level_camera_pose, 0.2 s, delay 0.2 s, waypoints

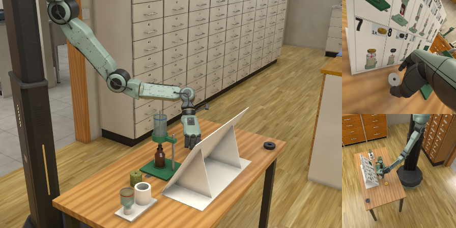R 120 848 1601, 0 100 0, 10 0 -99, 40, tips 19 16 149, 20 96 150, 8 52 90, -13 48 80. Base. Camera 884, 1 38 92, 100 -2 0
R530712650500600500510500401040t500500500i500500500m500500500r500500500 B500500500

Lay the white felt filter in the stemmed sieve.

R530717650501600500510500401040m500500499 B500500501
